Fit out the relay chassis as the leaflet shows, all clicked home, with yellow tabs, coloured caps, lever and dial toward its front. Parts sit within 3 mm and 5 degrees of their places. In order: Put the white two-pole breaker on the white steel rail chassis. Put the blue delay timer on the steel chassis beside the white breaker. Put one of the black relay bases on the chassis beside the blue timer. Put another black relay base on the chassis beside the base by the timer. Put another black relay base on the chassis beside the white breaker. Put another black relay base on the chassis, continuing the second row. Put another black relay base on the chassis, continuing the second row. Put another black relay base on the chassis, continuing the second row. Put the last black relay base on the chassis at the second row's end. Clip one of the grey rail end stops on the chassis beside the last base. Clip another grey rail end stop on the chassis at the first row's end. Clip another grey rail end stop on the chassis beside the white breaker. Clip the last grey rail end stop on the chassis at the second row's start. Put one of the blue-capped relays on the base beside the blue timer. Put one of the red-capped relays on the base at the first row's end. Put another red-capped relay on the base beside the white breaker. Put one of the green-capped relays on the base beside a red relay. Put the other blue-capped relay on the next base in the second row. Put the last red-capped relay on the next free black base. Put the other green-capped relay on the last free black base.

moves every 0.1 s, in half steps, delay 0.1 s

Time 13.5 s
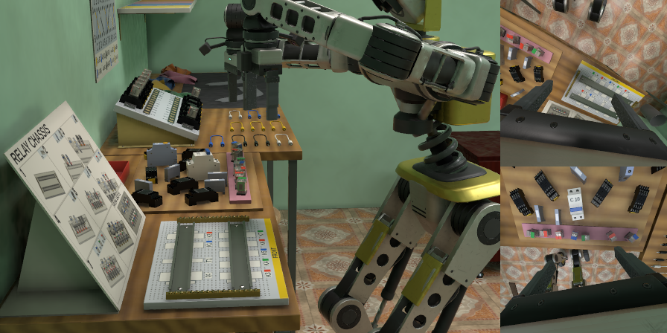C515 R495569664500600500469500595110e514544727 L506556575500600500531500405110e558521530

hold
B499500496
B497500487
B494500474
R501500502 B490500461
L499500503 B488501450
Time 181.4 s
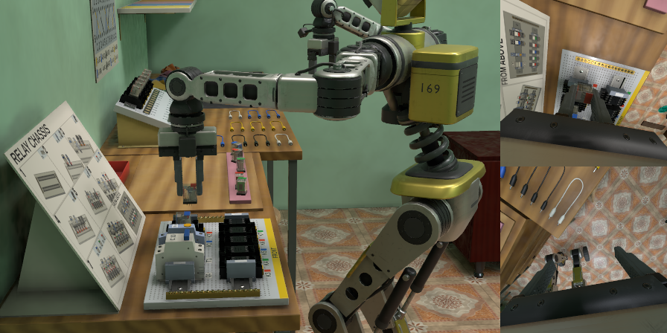C515 R557569754500600500557500582110e619544776 L469594562500600500600500505027e538540539

L490510480
L495518491
L499520498
L500520500e501510502
L498514501e500508500
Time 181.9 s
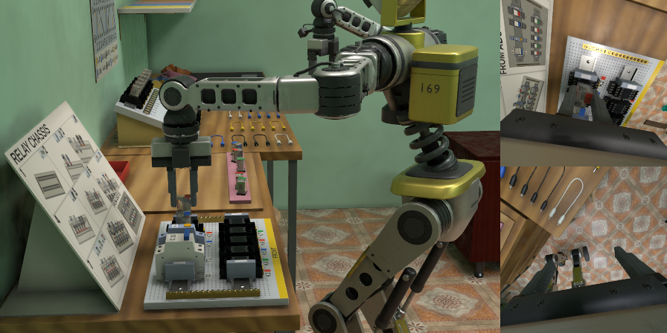C515 R557569754500600500557500582110e619544776 L468598556500600500600500504027e537541539

L498510501
hold
L502502499
hold
hold
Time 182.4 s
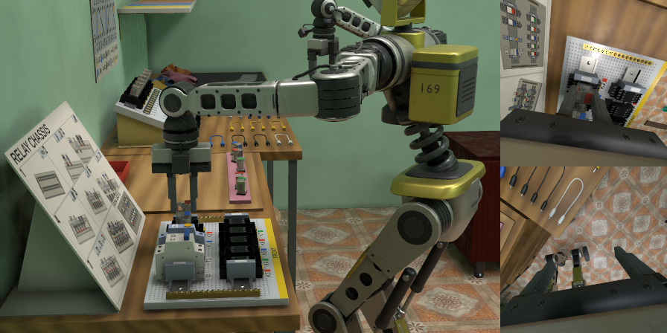C515 R557569754500600500557500582110e619544776 L467600556500600500600500504027e537541539

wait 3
L499500498
L499502498
L501508497
L501510497
L499508498
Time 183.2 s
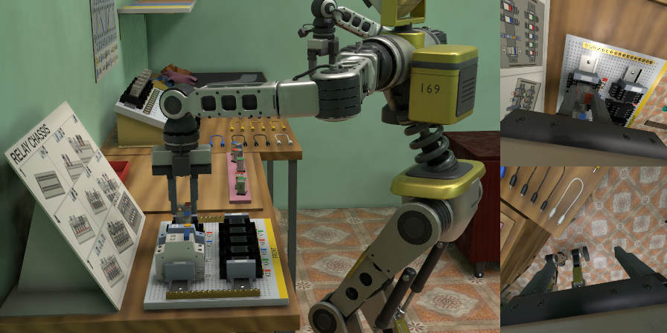C515 R557569754500600500557500582110e619544776 L468602556500600500600500504027e537541539

L499508498
L500510500
hold
L501504497
L501498497
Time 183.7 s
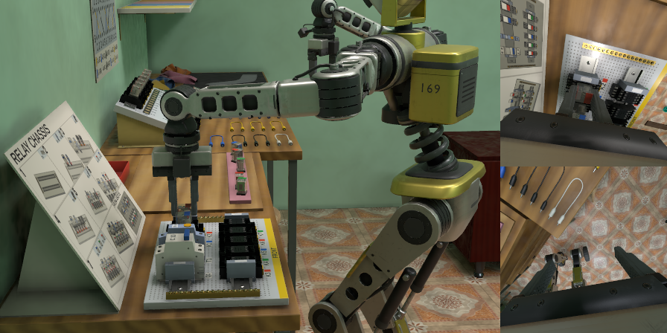C515 R557570754500600500557500582110e619544776 L468602556500600500600500504027e537541539

L502496499
hold
hold
hold
L502498499502498499514
L502498499502498499508
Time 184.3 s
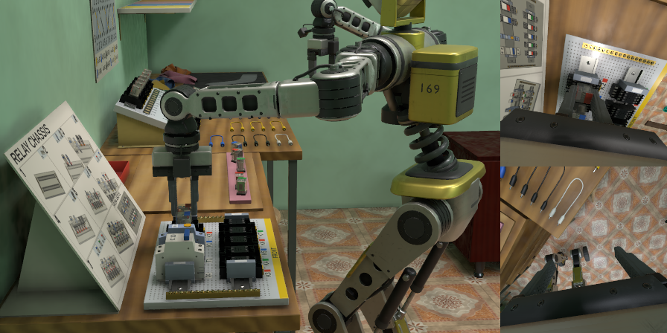C515 R557569754500600500557500582110e619544776 L468602556500600500600500504029e538541539

hold
L497496499
L497488499
L499480503498500501500
L502472508
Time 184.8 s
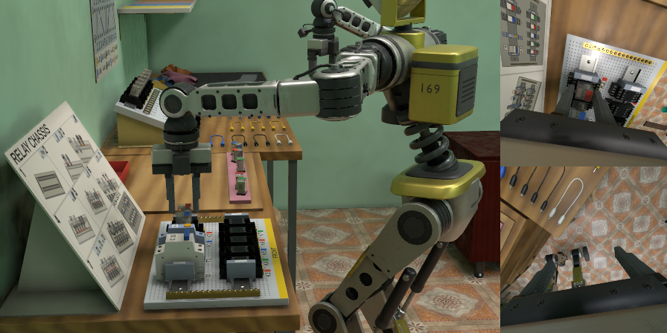C515 R557569754500600500557500582110e619544776 L467600556500600501600500505035e538540539

L502466517
L506472537500496500500
L511484560500492500500
L515492582499488498500e484508508
L519496603500486500505
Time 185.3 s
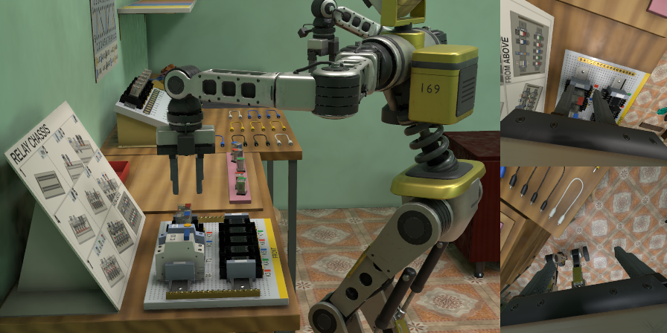C515 R557569754500600500557500582110e619544776 L469593566500600500600500510035e537540539

L523498614500484500500
L527500621502484499500
L523500623502484499500
L521502624500482500500
L526502628500482500500
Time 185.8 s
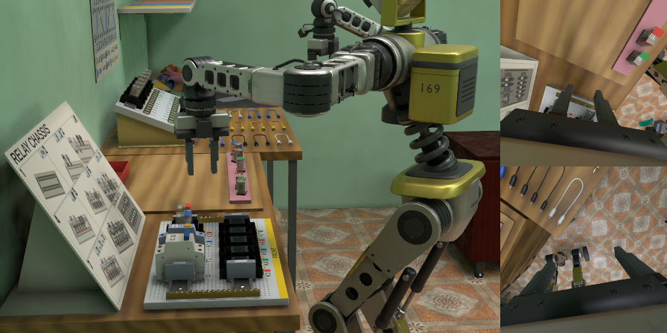C515 R557569754500600500557500582110e619544776 L475593599500600500597500524040e525540544

L529500629502482499500
L527498630502482499500
L525498631502482499500
Re500498500 L524500629502484499500e422494597
L522500626500484500500e431492606
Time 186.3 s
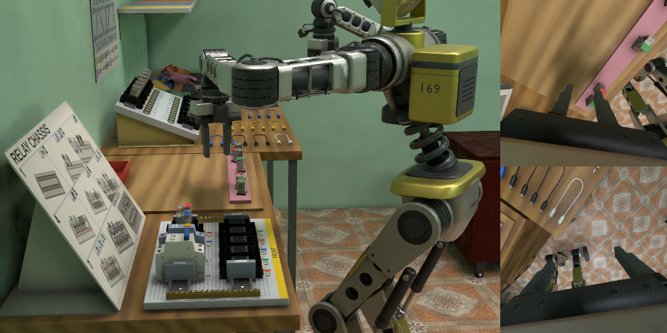C515 R557569754500600500557500582110e619544776 L481593635500600500592500540040e502540562

L520496622501482502500e442492606
L524496620503482501500e454496612
L525498618502484499500e465496610
Re500494500 L526506615500484500500
L522516603500486500500
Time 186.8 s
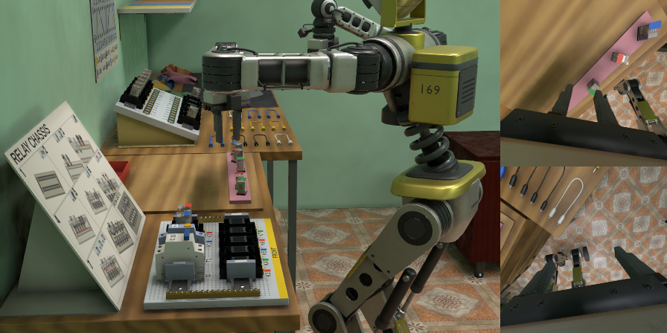C515 R557569754500600500557500582110e619544776 L488593671500600499583500555040e485538599

L518526587501488502500
L513532565503492501500
L510532549502494499500
L507524530
L504516516501498502500
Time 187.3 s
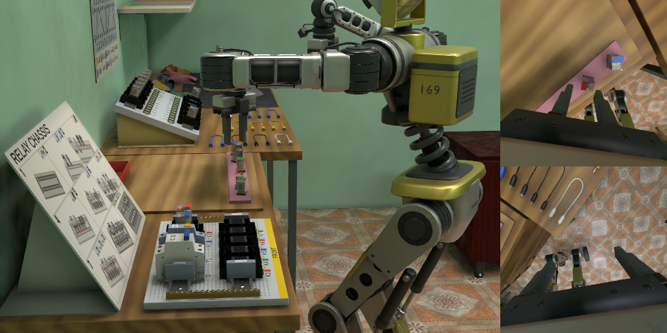C515 R557569754500600500557500582110e619543776 L491600688501600499579500561040e485541615

L501506506
hold
hold
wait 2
L502508499
L501516497
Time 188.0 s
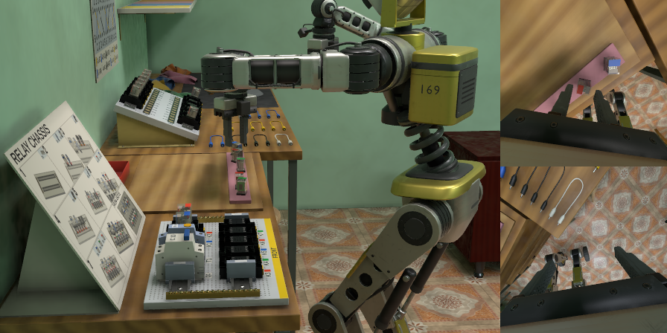C515 R557569754500600500557500582110e619543776 L492601689500600500579500562040e485541617

L501528497
L501536497
L501530497
L501516497
L500506500
